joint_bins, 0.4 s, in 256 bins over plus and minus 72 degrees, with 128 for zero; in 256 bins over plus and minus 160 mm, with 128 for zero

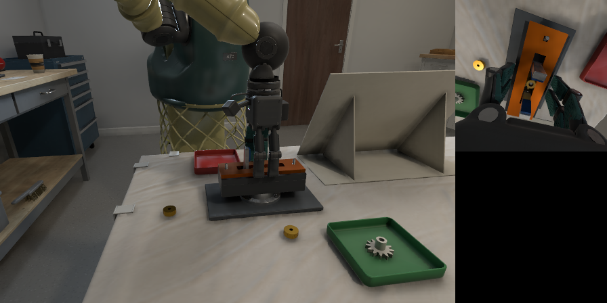R joints 122 38 37 111 -74 -54 -12, 696 -221 93, 0 0 -100, -92 38 0, 71. Torso joints 591. Base. Camera 1126 -552 334, -80 47 -37, 51 86 -1

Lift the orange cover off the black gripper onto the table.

128 128 128 128 128 128 128 104 128 128 128 128
